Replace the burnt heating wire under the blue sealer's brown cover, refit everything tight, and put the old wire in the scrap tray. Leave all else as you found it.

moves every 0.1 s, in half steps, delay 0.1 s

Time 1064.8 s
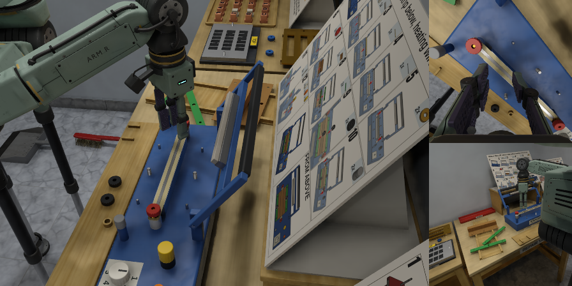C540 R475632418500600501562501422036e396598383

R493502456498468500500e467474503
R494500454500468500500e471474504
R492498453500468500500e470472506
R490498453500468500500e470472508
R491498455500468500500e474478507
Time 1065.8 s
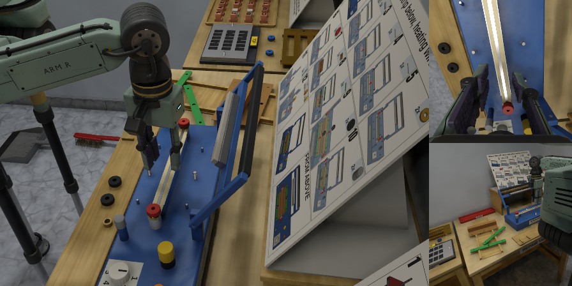C540 R471632393500600501596501471035e383590384

R494498454498472500500e489480506
R493498456500474500500
R493500459500476500500e494500501
R494502462498482500500
R496498464498490500500
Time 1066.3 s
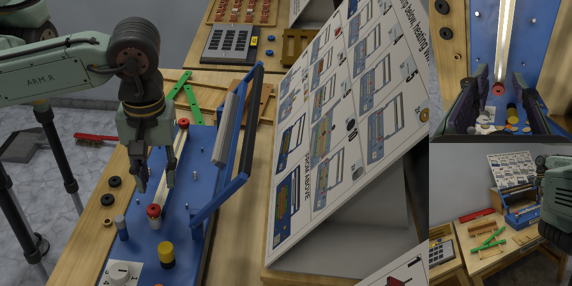C540 R469632381500600501600500497035e381589385

R495498468
R496506472
R497512477
R501516488
R500518498
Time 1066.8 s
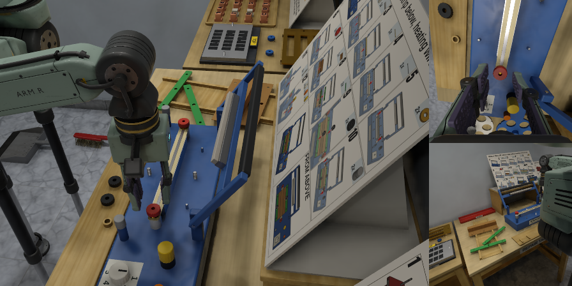C540 R468633372500600500600500502036e381591384

R500512500
R500504500
hold
hold
R500502500
R498506500e496496501
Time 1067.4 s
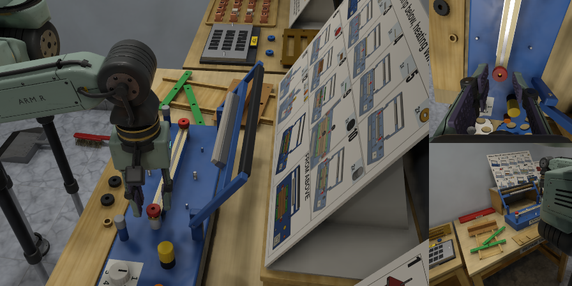C540 R468636372500600500600500501036e381592384

R498508500
R500508500
R502510502
R502510502
R500508500
